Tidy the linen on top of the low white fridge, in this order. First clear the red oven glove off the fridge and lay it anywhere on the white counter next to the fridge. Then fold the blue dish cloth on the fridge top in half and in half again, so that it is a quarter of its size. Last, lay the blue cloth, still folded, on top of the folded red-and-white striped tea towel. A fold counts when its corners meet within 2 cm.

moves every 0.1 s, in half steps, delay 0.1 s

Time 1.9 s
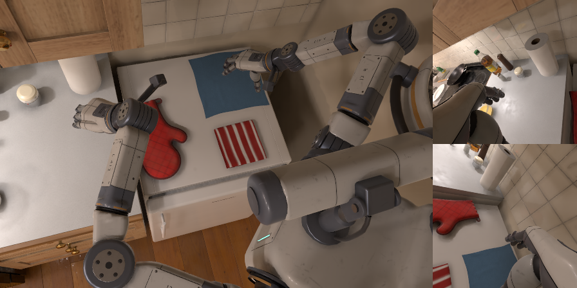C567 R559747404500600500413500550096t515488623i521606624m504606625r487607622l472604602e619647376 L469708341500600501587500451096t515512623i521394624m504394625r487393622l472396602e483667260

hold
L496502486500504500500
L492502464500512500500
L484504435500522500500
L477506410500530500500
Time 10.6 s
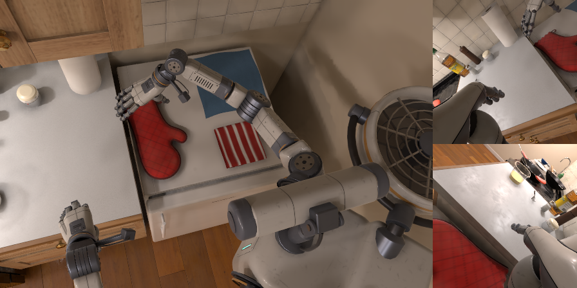C567 R486778388502600501410502457096t514477619i525633608m504640614r484636606l462623585e566742377 L456756289500600500543500410096t515512623i521394624m504394625r487393622l472396602e489718204

R500542500e500544500 L500542500e499542502
R500536500e500540500 L500536500e499540502
R500526500e499534502 L500528500e499536502
R500516500e499520502 L500518500e499522502
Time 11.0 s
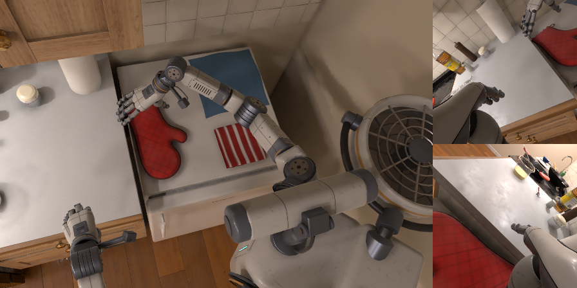C567 R486787388502600501410502457096t514477619i525633608m504640614r484636606l462623585e566752377 L456764289500600500543500410096t515512623i521394624m504394625r487393622l472396602e489727204

Re500508500 Le499508502
hold
hold
hold
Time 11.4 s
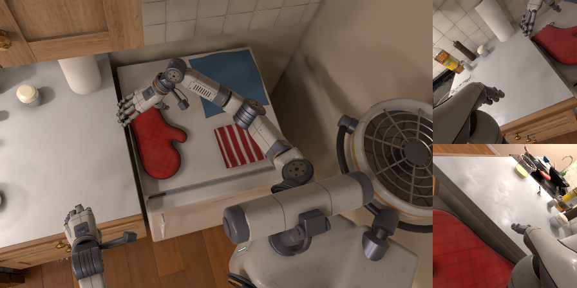C567 R486789388502600501410502457096t514477619i525634608m504640614r484636606l462623585e565754377 L456766289500600500543500410096t515512623i521394624m504394625r487393622l472396602e489730204

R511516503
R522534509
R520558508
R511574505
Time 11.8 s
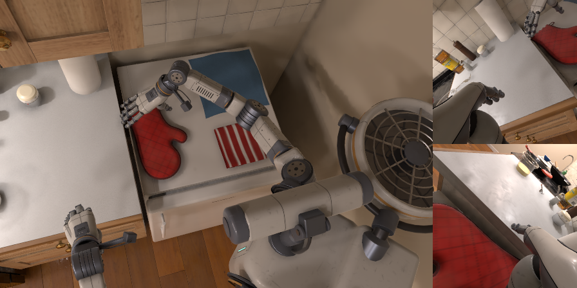C567 R489794390502600501410502457096t514477619i525634608m504640614r484636606l462623585e568756378 L456767289500600500543500410096t515512623i521394624m504394625r487393622l472396602e489730204

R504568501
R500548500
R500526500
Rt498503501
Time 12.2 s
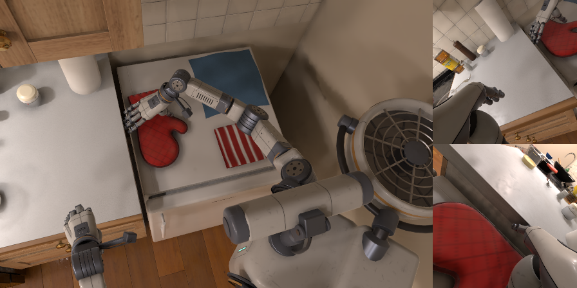C567 R490806390502600501410502457096t514475618i525634608m504640614r484636606l462623585e569761376 L456767289500600500543500410096t515512623i521394624m504394625r487393622l472396602e489730204

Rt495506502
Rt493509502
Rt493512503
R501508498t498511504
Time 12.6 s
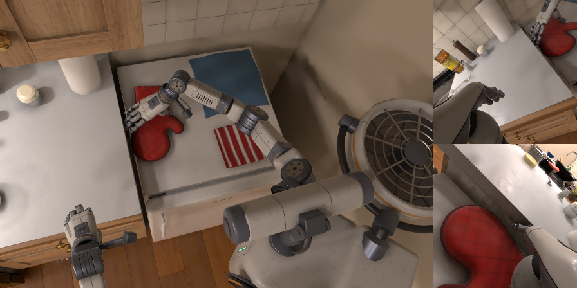C567 R490807390502600501410503457096t505477617i525634607m504640614r484636606l462623585e569761375 L456767289500600500543500410096t515512623i521394624m504394625r487393622l472396602e489730204

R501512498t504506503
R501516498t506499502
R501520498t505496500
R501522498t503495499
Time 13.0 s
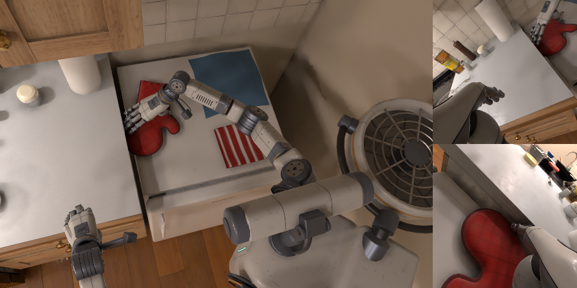C567 R490808390502600502410503457096t503476616i525634607m504640614r484636606l462623585e569762375 L456767289500600500543500410096t515512623i521394624m504394625r487393622l472396602e489730204

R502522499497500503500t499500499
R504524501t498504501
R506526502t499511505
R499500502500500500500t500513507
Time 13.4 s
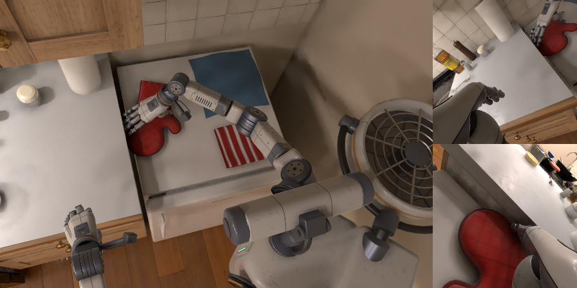C567 R489809390502600502410503457096t501470611i525634607m504640614r484636606l462623585e569762375 L456767289500600501543501410096t515512623i521394624m504394625r487393622l472396602e489730204

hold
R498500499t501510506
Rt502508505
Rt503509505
